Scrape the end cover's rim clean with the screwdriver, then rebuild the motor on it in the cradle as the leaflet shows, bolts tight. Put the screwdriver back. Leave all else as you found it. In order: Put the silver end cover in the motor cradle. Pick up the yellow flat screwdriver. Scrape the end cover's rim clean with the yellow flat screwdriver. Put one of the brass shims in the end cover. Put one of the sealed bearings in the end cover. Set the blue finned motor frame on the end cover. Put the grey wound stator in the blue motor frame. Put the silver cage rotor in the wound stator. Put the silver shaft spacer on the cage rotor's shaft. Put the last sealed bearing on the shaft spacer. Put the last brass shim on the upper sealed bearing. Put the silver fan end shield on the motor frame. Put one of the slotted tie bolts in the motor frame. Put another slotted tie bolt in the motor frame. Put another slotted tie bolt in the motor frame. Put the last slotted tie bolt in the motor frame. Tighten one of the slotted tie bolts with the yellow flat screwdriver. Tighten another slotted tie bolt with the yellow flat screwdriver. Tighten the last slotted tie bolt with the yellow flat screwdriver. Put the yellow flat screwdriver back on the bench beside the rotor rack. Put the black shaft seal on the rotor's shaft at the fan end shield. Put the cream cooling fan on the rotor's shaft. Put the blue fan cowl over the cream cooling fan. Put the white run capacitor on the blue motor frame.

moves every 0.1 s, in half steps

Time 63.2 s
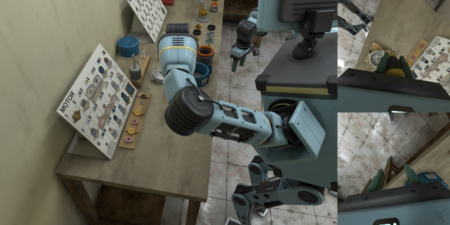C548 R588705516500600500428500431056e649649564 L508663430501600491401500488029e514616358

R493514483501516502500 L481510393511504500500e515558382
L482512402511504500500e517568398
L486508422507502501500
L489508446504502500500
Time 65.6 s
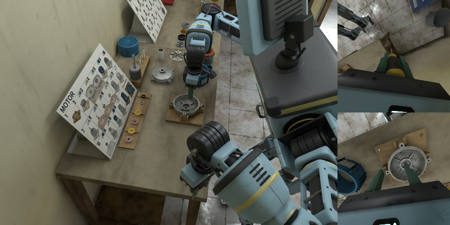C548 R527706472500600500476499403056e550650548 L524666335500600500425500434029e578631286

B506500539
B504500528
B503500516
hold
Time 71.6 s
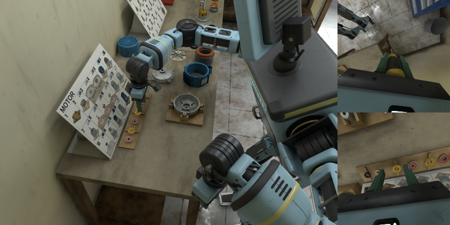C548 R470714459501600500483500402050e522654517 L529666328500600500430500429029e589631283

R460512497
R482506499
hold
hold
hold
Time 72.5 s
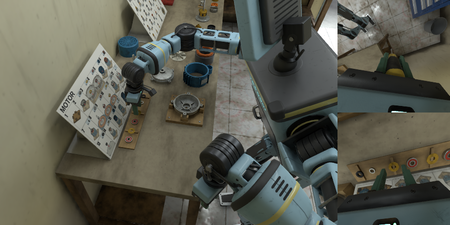C548 R466720459500600500483500401042e520657513 L529666328500600500430500429029e589631283

R498536501
R500522500
hold
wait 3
R500500500500500500495
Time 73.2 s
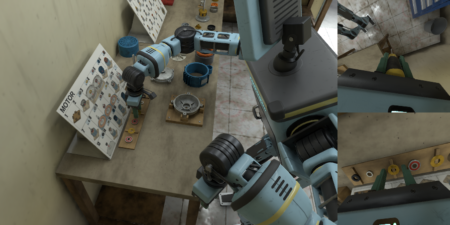C548 R466724459500600500483500401042e520660513 L529666328500600500430500429029e589631283

hold
R500500500500500500495
R500500500500500500495
hold
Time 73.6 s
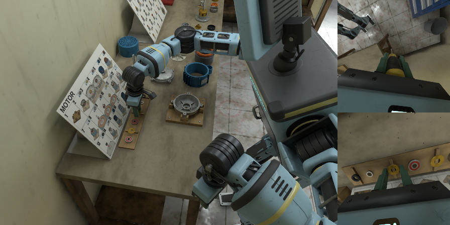C548 R466724459500600500483500401032e520660513 L529666328500600500430500429029e589631283

R500500500500500500495
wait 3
R500500500500500500495
hold
hold
R503474501
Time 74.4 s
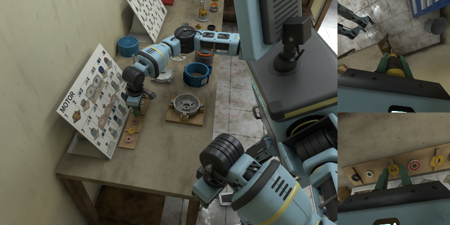C548 R466724459500600500483500401031e520660513 L529666328500600500430500429029e589631283

R509448501e502468510
R535434506
R566436510
R594456514
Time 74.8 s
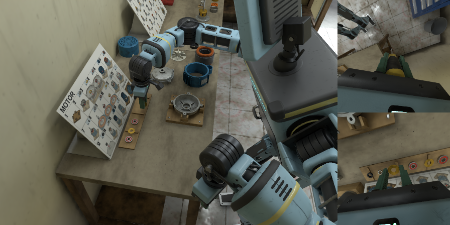C548 R476710460499600500483500401031e523653520 L529666328500600500430500429029e589631283

R612480516e536488568
R619496517e539494566
R621500516e539498560
R616500516e539500553
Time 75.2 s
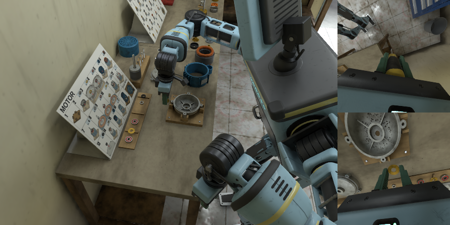C548 R502709464499600500483500401031e531651534 L529666328500600500430500429029e589631283

R607500513e532500543
R584500510e525498531
R559504509
R529500503
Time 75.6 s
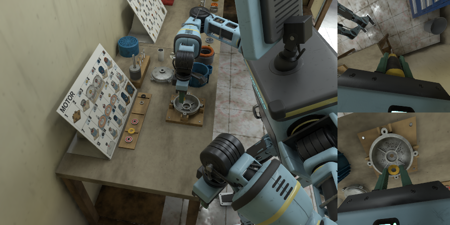C548 R518708467499600500483500401031e537651541 L529666328500600500430500429029e589631283

hold
R500500500
R500500500
hold
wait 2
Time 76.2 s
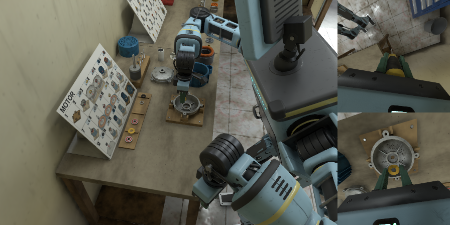C548 R518709467500600500483500402031e537651541 L529666328500600500430500429029e589631283

R512516497
R521532494
R519534494
R514528497
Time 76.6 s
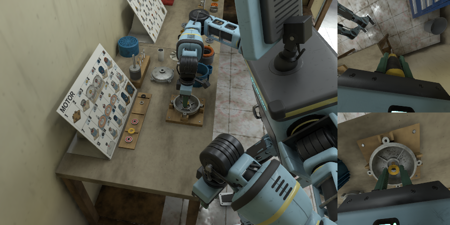C548 R522715466500600500483500401031e537654541 L529666328500600500430500429029e589631283

R506524500
R503522501
hold
R500504500
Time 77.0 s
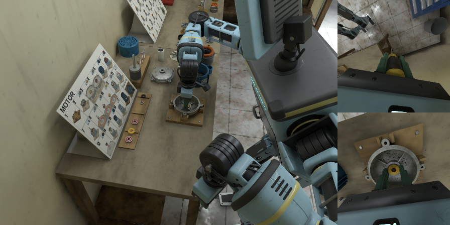C548 R523718466500600500483500401031e537656541 L529666328500600500430500429029e589631283

hold
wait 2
R500500500500500500514
R500500500500500500511
hold
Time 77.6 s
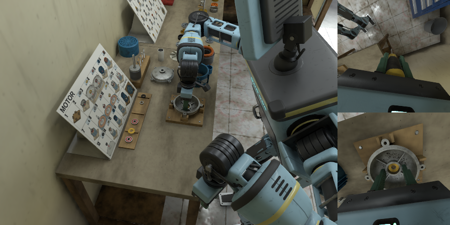C548 R523718466500600500483500402042e537656541 L529666328500600500430500429029e589631283

hold
R500486500
R500462500
R488442496500496500500
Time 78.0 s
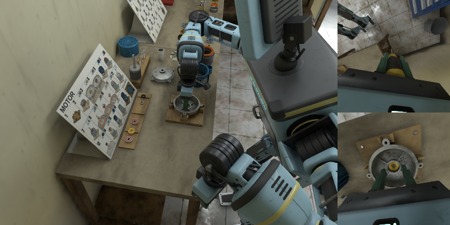C548 R523714466500600500483500402042e537655541 L529666328500600500430500429029e589631283

R461436488500490500500e485464484
R430454476500486500500e472472468
R408490468499484498500e464494454
R393514465500482500500e460506443
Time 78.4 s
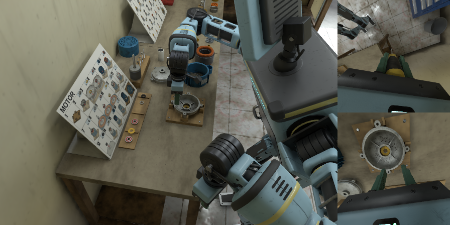C548 R509705461500600500492500400042e531650535 L530666328500600500430500429029e589631283

R388524463500482500500e457510435
R390528462500482500500e457514429
R390526462499482503500e462516427
R395526464499482503500e468514425
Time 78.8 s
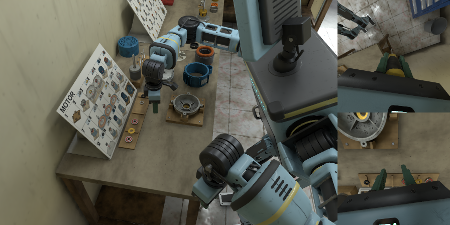C548 R485711453501600500506499400042e523652519 L529666328500600500430500429029e589631283

R401526468499484503500
R414524474501486502500
R434516479501490502500
R461510488501494502500
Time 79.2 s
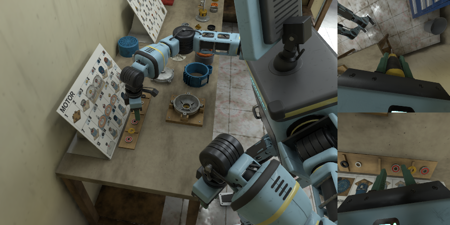C548 R466715446501600500517499401042e517655503 L529666328500600500430500429029e589631283

R483504496
hold
R500502500
hold
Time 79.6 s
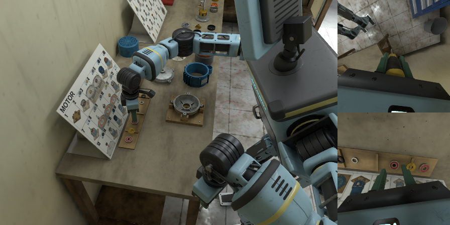C548 R464716446501600500518500402042e517656501 L529666329500600500430500429029e589631283

hold
hold
R498520501500500500505
R497538499
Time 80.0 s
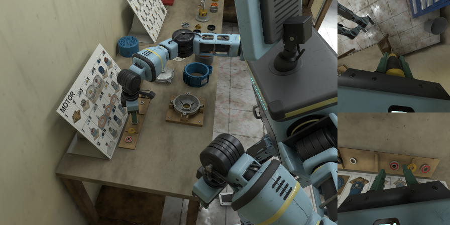C548 R464719446500600500518500402047e517657501 L529666328500600500430500429029e589631283

R499544498500500500497
R499536498
R500522500
hold
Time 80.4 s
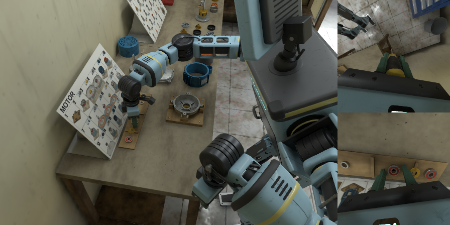C548 R464725445500600500518500402044e517661500 L529666328500600500430500429029e589631283

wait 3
R500500500500500500460
R500500500500500500460
R500500500500500500460
R500500500500500500470
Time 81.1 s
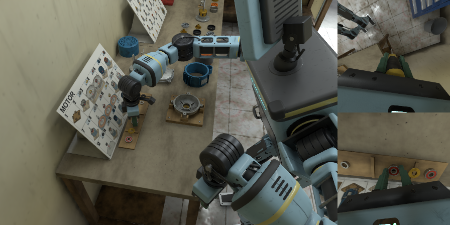C548 R464725445500600500518500402030e517661500 L529666328500600500430500429029e589631283

hold
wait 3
R500476500e500482504
R504452500e500468511
R523434508
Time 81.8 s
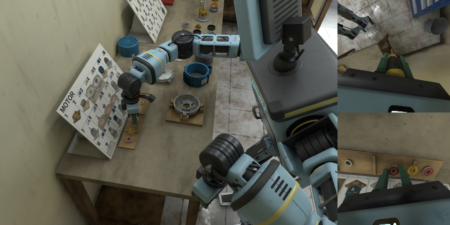C548 R464720445500600500517500402030e517657501 L529666328500600500430500429029e589631283

R547430516
R572444525
R592470532
R603490536e532490580
